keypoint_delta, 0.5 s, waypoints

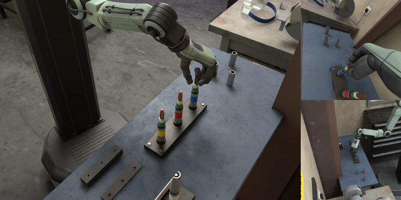R 144 615 720, -1 100 -1, 99 1 12, 13, tips 20 40 149, 31 73 150, 8 73 150, -13 49 77. Base. Camera 767, 0 70 71, 100 0 0

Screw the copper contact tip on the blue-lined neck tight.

R501500497512500475490499528t499499500i500500500m500500500r500500502 B500500500
